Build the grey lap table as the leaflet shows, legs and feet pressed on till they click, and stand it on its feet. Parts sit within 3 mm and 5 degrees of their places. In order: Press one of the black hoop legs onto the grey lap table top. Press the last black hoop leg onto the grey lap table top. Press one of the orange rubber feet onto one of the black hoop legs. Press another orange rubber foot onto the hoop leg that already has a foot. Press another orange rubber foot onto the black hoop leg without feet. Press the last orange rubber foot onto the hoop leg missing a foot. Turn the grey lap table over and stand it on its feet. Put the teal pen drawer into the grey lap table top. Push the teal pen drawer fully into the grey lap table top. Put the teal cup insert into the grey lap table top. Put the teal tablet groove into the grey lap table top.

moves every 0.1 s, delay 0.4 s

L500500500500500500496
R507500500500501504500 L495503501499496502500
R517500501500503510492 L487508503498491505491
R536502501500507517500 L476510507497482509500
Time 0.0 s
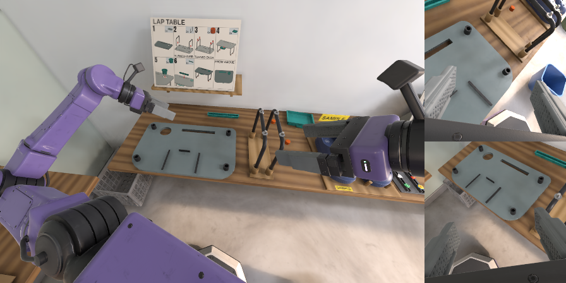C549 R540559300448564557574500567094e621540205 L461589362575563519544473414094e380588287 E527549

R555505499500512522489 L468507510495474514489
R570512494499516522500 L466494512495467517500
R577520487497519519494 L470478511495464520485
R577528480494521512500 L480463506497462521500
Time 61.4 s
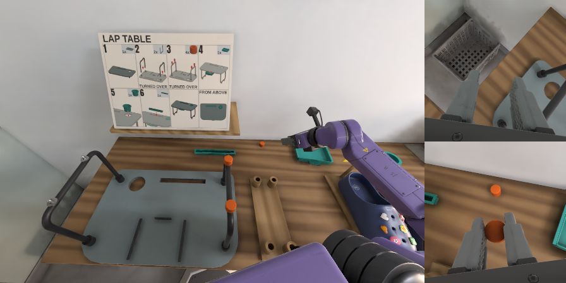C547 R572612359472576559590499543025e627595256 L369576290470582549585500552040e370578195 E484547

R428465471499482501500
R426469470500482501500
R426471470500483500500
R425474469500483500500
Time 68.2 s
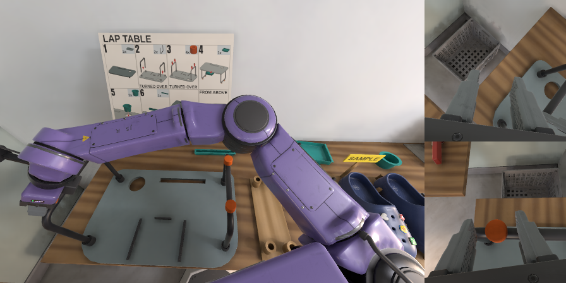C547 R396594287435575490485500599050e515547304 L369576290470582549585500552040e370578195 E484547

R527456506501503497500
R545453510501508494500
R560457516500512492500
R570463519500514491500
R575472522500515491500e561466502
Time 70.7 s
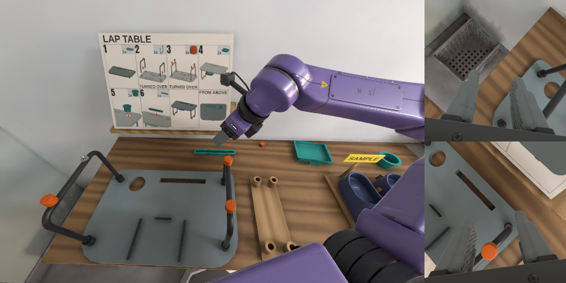C547 R509580331461587529561500579050e610546293 L369576290470582549585500552040e370578195 E484547

R565537539501518500500
R563540541502518500500
R561542542503519501500
R557546543504519501500
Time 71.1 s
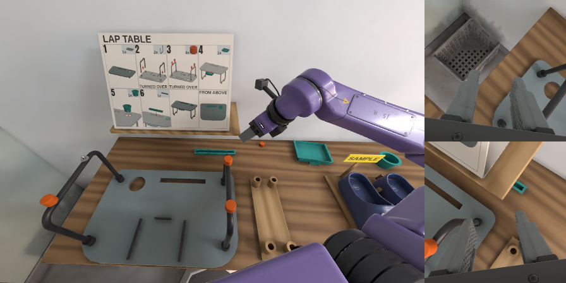C547 R534590344467587538576500565050e623566282 L369576290470582549585500552040e370578195 E484547

R553549544505519501500
R546554546506519501500
R538557548507519501500
R524561548508519502500
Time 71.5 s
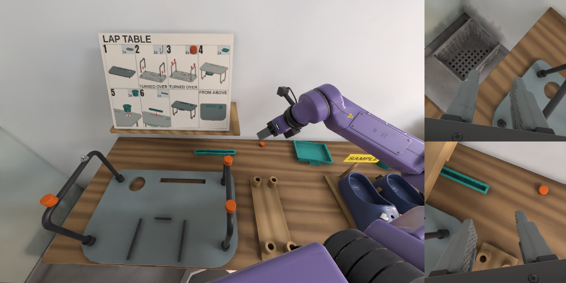C547 R553602357474585545587501549050e626579275 L369576290470582549585500552040e370578195 E484547

R512561546509517502500
R499555538509514502500
R492544529508510501500
R491528517
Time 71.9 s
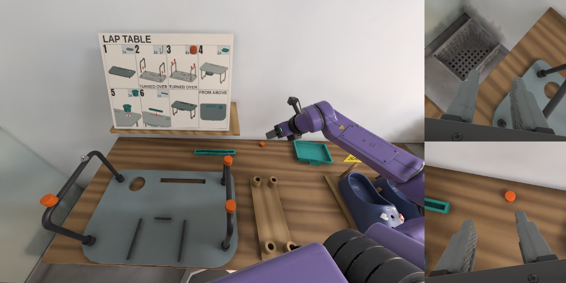C547 R566617370481583553594500533050e626581274 L369576290470582549585500552040e370578195 E484547

hold
hold
hold
hold
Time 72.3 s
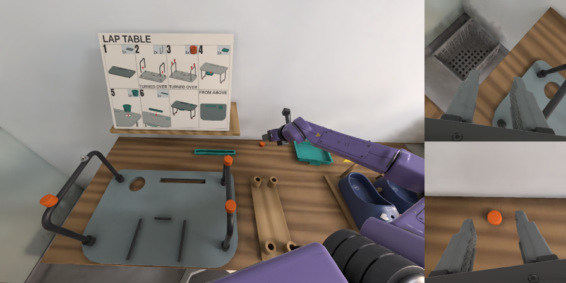C547 R567635383490577563599500516050e622570285 L369576290470582549585500552040e370578194 E484547

R499502501
R498511505
R498521510
R498530513
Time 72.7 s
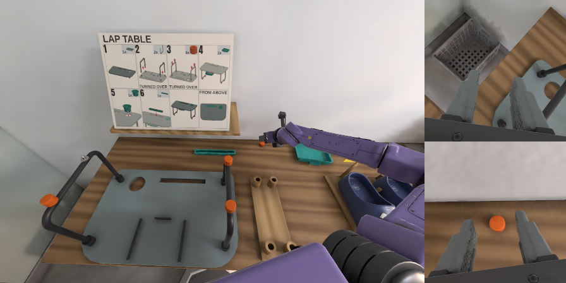C547 R566638385491576565599500515050e621570287 L369576290470582549585500552040e370578195 E484547

R498533513
R498531510
R498526506501499501500
R499517503
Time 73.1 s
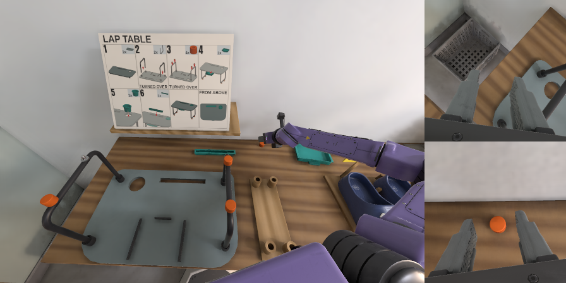C547 R566641387491576565599499515050e618568291 L369576290470582549585500552040e370578195 E484547

hold
R500502500500500500500
hold
hold
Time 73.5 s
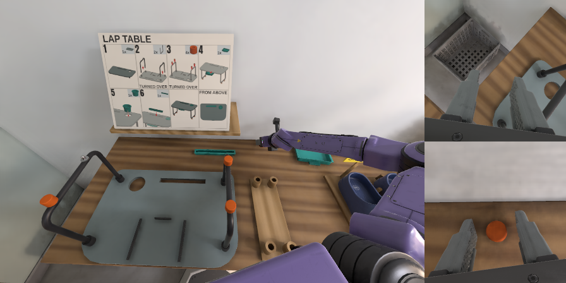C547 R565651390490576565599500515050e615568296 L369576290470582549585500552040e370578194 E484547

R500500500500500500460
R500500500500500500460
R500500500500500500460
hold
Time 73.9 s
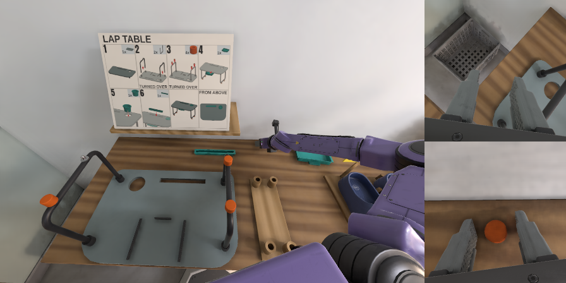C547 R565652390490575565599500515050e614568297 L369576290470582549585500552040e370578195 E484547

hold
hold
R507487493500498500500
R513472485500496500500
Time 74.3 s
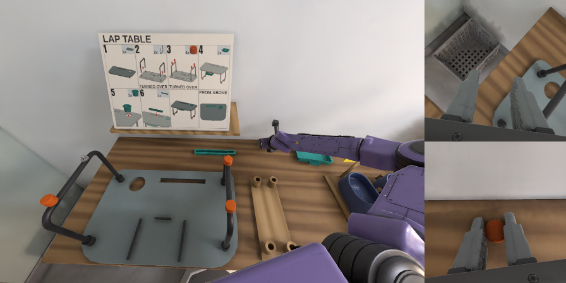C547 R565652390490575565599500515025e614568297 L369576290470582549585500552040e370578194 E484547

R518455474500492500500
R517444466500489500500
R510438460500485501500e527560430
R501435457500483501500e515558440
R492436456500481500500e506542455
R485436455499481499500
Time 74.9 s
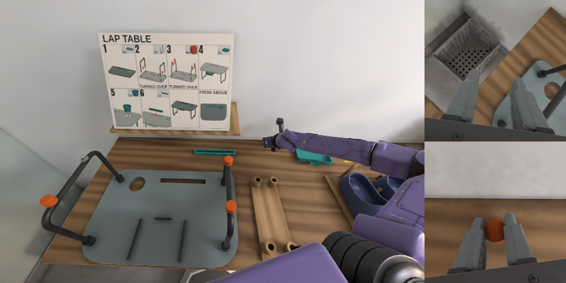C547 R569646386488575565598499518025e620570288 L369576290470582549585500552040e370578194 E484547

R474439455499480499500
R465442455499480500500
R456447456499480500500
R450450458500480500500
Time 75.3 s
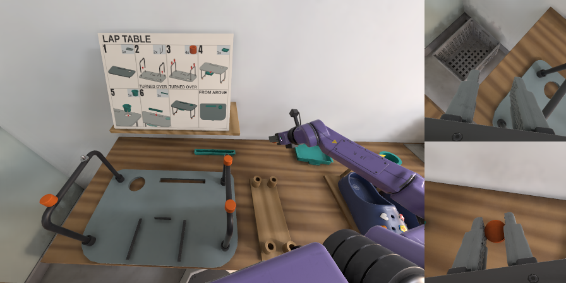C547 R570626374477575562594500534025e627587268 L369576290470582549585500552040e370578195 E484547

R444455459500480500500
R439459461500480500500
R435464463499481500500
R432467465499482500500
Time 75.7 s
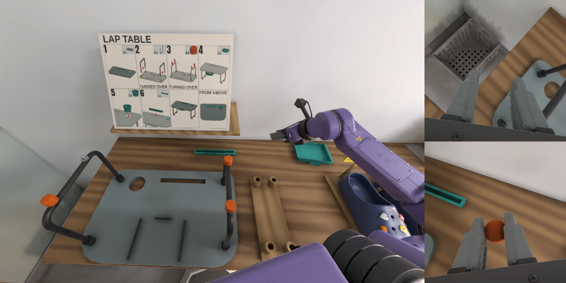C547 R561607360465575556585500553025e627591264 L369576290470582549585500552040e370578195 E484547

R429470467499482501500
R428473468500483501500
R426476469500483501500
R425478471500484501500
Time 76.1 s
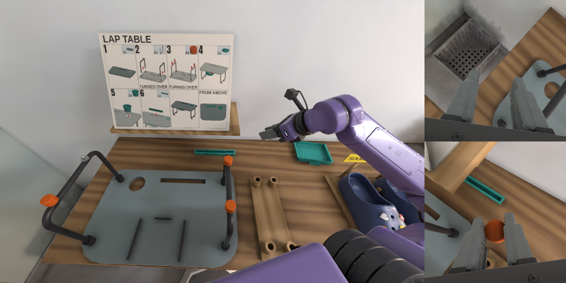C547 R543593347455575548572499570025e627584271 L369576290470582549585500552040e370578195 E484547

R423481473500484501500
R422484475500485501500
R421486476500485501500
R421488477500486501500e443456535
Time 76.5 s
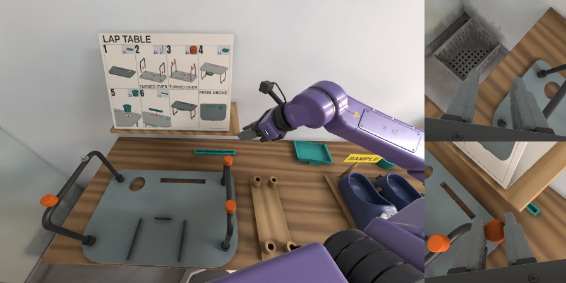C547 R521584337447576538558499582025e623566282 L369576290470582549585500552040e370578194 E484547

R421490478499486501500
R420492479499487501500
R419494482500487502500
R419496483500488502500
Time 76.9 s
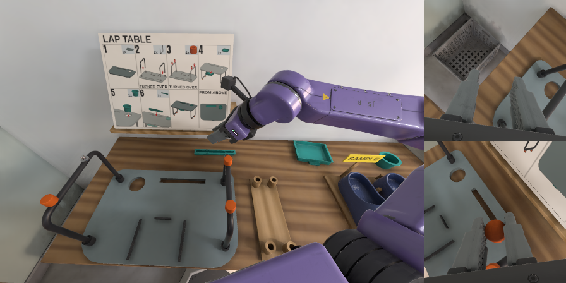C547 R494578328441576528542499591025e605542296 L369576290470582549585500552040e370578195 E484547

R419498485500488501500
R419500487500489501500
R418503489500490501500
R418506492500491501500
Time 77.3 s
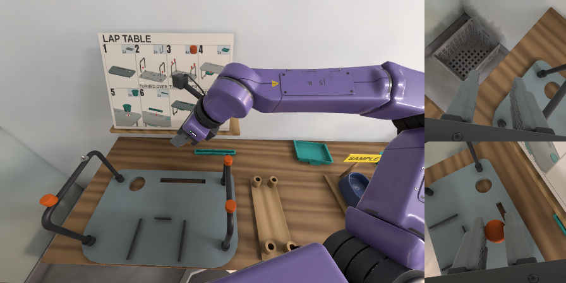C547 R472576323438576520530500595025e590534303 L369576290470582549585500552040e370578195 E484547

R419509494500492501500
R420513497500493501500
R422517502500494502500
R426521507e427526493
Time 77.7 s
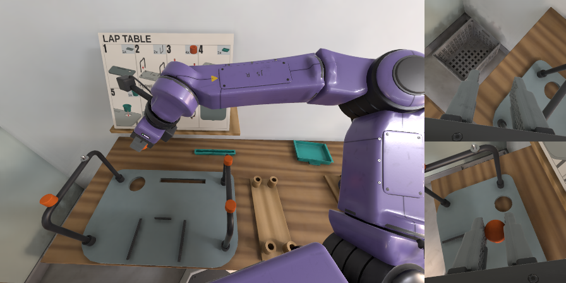C547 R447576319436576512518500598025e566531310 L369576290470582549585500552040e370578195 E484547

R437523511500499502500
R451521512500502501500
R470515509501503501500
hold
